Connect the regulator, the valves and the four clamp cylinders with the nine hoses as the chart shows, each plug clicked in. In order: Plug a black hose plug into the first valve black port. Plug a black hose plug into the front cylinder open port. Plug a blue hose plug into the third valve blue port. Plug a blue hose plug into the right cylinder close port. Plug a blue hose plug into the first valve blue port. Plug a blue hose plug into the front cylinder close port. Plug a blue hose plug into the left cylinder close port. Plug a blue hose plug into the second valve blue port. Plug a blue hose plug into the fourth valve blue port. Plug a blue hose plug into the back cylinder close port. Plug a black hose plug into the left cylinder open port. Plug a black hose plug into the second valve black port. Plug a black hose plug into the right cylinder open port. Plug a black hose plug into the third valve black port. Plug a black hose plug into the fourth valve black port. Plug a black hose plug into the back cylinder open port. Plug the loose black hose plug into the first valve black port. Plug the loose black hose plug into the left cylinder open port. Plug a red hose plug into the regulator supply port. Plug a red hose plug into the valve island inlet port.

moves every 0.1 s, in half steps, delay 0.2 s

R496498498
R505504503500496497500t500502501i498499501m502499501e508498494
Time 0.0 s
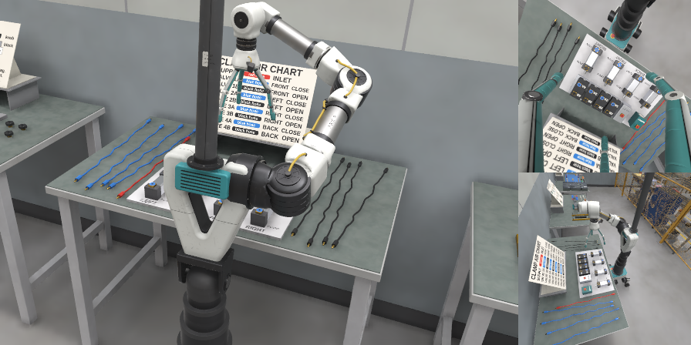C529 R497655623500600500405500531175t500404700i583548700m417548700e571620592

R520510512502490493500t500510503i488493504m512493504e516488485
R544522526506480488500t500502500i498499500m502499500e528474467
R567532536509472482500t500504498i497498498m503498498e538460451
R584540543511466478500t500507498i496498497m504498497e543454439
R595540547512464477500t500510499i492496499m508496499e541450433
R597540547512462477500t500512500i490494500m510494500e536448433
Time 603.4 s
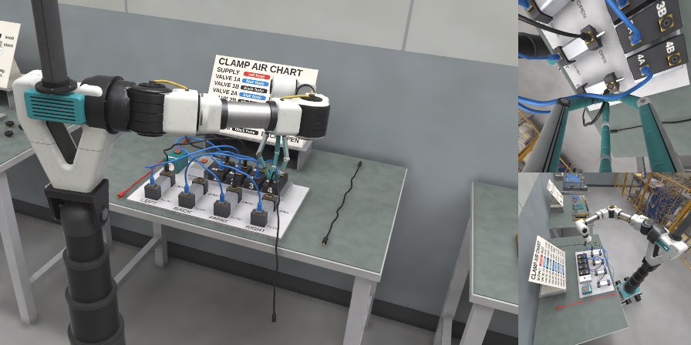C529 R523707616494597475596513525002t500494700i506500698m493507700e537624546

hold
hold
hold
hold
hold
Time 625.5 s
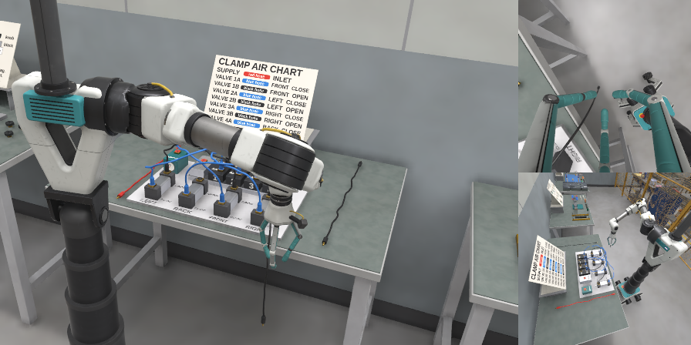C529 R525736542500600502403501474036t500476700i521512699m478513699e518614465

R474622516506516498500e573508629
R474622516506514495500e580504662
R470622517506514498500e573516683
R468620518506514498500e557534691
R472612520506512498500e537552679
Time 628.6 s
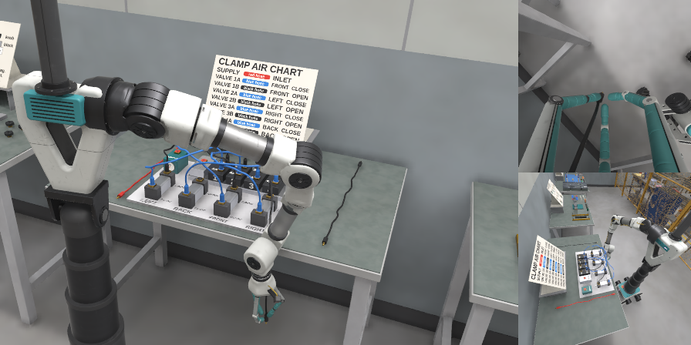C529 R521806559509598517401511493016t500485699i512507698m488507698e534649528

hold
Rt500503500i497499500m503498500
Rt500505500i495497500m504498500
Rt500505500m504498500
Rt500505500i496497500m505498500
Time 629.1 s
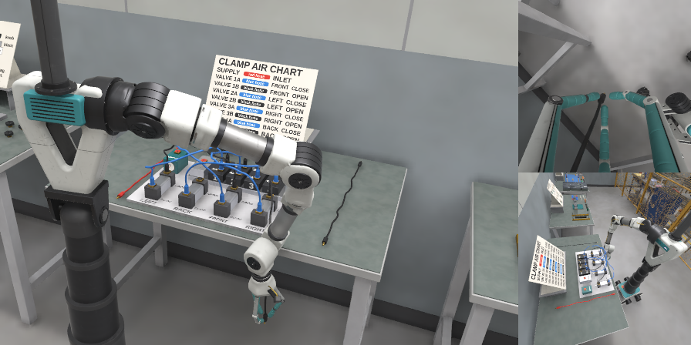C529 R521806559509598517401511493021t500483700i515509700m486508700e534649528

Rt500505500i495497500m504498500
Rt500505500m504497500
Rt500505500i495497500m504497500
Rt500505500i495497500m504497500
Rt500501499i498499499m501499499
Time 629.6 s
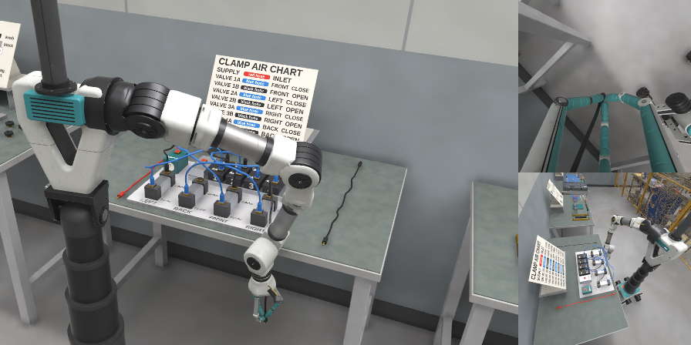C529 R521806559509598517401511493005t500491700i508504700m492505700e534649528

Rt500512495i485491493m515491493
Rt500523490i472484485m528484485
Rt500530486i464479478m536480479
Rm535480479
hold
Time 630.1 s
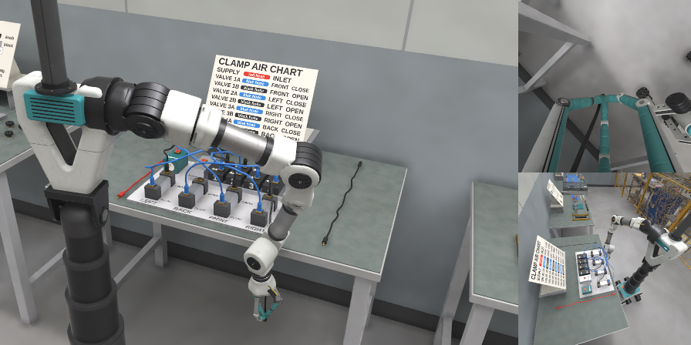C529 R521806559509598517401511493000t500496699i504503699m496502699e534649528

Rt500527487
hold
hold
R497496497502500499500t500523489i469481482m531482482
R497496497504500499500t500507496i487491492m513492492
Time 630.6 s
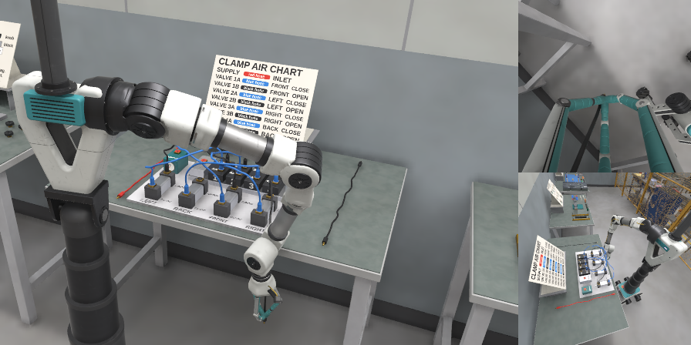C529 R521806559509598517401511493000t500497698i503503699m496503699e534649528

R496498495506500498500t500488500i508503499m493504499e497506477
R496498498510500497500t500482502i515508501m486508501e496510467
R492500496510500497500t500485502i514508501e493516449
R496498495513500497500i509505501e490518436
R499496496510500497500m497502500e489516432
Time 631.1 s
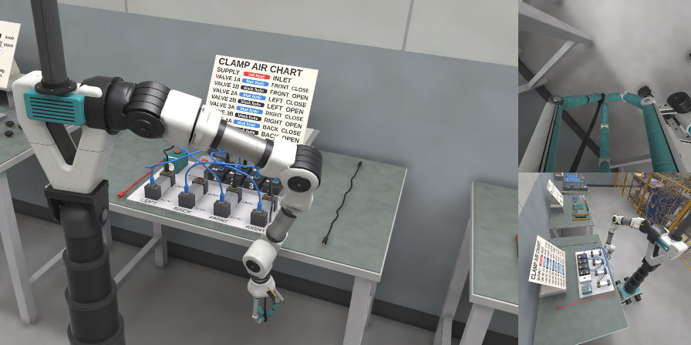C529 R521806559510597520401512493012t500486698i510506698m490506698e534649525

R503496495509500495500e489514439
R503496497e491510461
Re495506478
hold
hold
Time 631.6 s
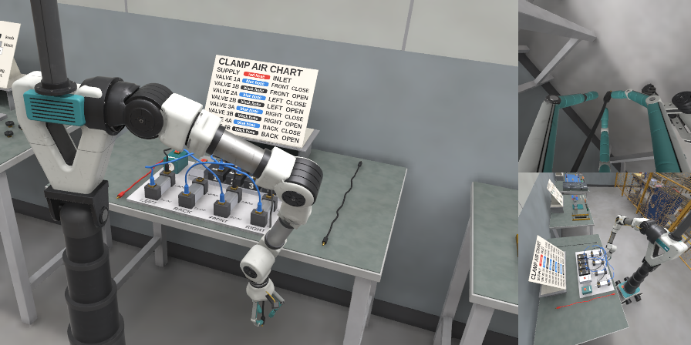C529 R521806559512596527401514494030t500478700i519511699m481511699e532652513

hold
hold
hold
hold
hold
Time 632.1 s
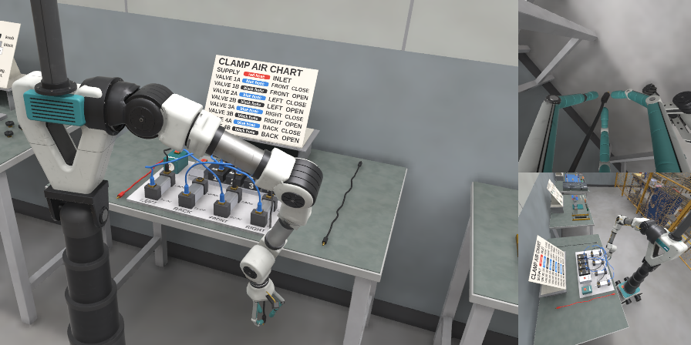C529 R521806559513595527401515494030t500478700i519511699m481511699e532652512

hold
hold
hold
hold
hold
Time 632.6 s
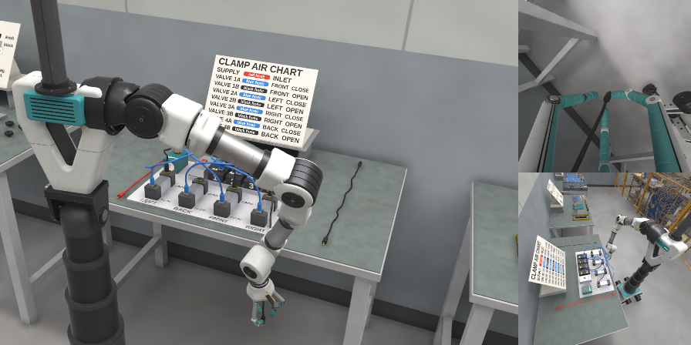C529 R521806559513595527401515494030t500478700i519511699m481511699e532652512

hold
hold
hold
hold
hold
